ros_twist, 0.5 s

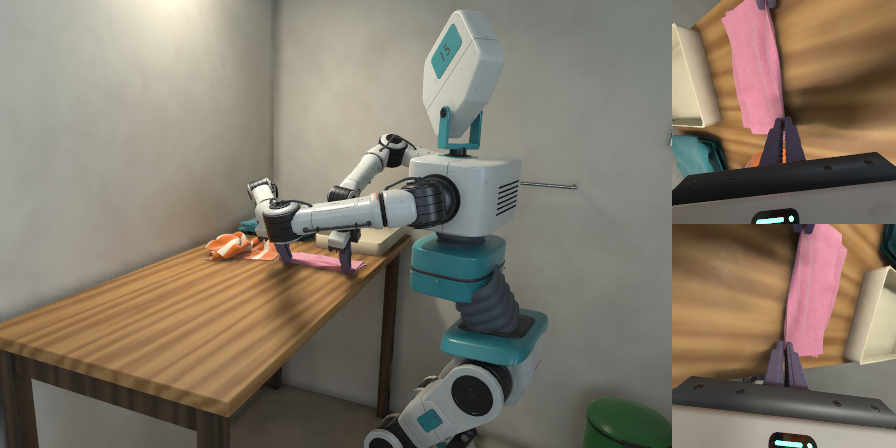R 369 33 823, 19 -44 -88, 19 -86 47, 4. L 563 75 823, 1 -48 -88, -19 86 -47, 6. Base. Camera -400 1242 1290, 54 -81 -23, -82 -56 4

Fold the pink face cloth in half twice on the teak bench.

right_twist: {linear: {x: 0.003, y: -0.016, z: 0.009}, angular: {x: 0.00, y: 0.00, z: 0.00}}
right_gripper: {position: 0.026}
left_twist: {linear: {x: 0.003, y: -0.015, z: 0.009}, angular: {x: -0.01, y: 0.00, z: 0.00}}
left_gripper: {position: 0.026}
cmd_vel: {linear: {x: 0.000, y: 0.000}, angular: {z: 0.000}}
